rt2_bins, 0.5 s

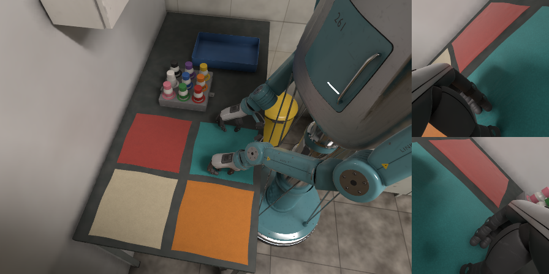R 294 -165 15, 2 0 -100, 93 -38 2, 32, tips 14 16 124, 21 59 126, 4 68 125. L 367 11 15, 2 -1 -100, -93 37 -2, 26, tips 15 -17 124, 21 -54 126, 4 -62 125. Base. Camera 506 400 885, -11 -53 -84, -98 21 0

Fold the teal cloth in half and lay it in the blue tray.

0 128 128 128 128 128 128 244 128 136 126 127 123 126 129 124 127 128 128 128 128 128 128 245 129 117 126 128 133 126 128 132 127 128 128 128
